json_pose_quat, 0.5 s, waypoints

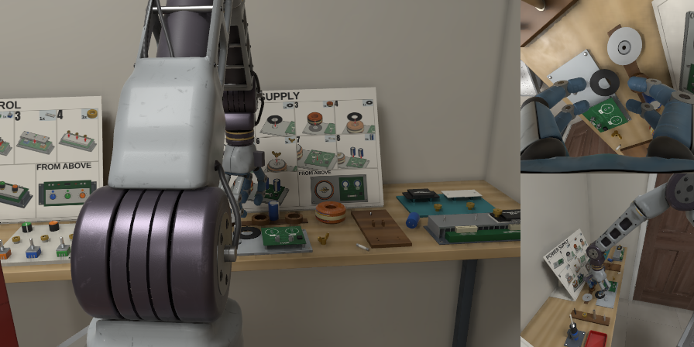R 816 251 61, 1 0 -100, 100 10 1, 54, tips 19 -35 135, 18 35 135, -18 35 135, -18 -35 135. Base. Camera -15 -300 476, 81 49 -32, 51 -86 -2
{"arm": {"position": [0.816, 0.251, 0.061], "rotation": [0.004, 0.672, 0.741, 0.002], "gripper": 0.054, "thumb": [0.019, -0.035, 0.135], "index": [0.018, 0.035, 0.135], "middle": [-0.018, 0.035, 0.135], "ring": [-0.018, -0.035, 0.135]}, "base": [0.000, 0.000, 0.000]}

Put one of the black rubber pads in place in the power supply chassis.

{"arm": {"position": [0.812, 0.240, 0.052], "rotation": [0.003, 0.680, 0.734, -0.001]}}
